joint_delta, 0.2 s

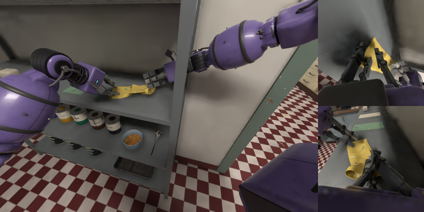R joints -12 130 20 94 34 31 -90, 704 -254 961, 58 69 -44, 62 -72 -31, 0. L joints 93 36 -28 94 -124 79 -91, 740 -84 947, 47 -54 -70, 34 -62 71, 23. Torso joints 294. Camera 213 -41 1231, 68 -38 -62, -48 -87 0

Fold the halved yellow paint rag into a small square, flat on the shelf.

R502500499500499500501500 L500500500499500500499499
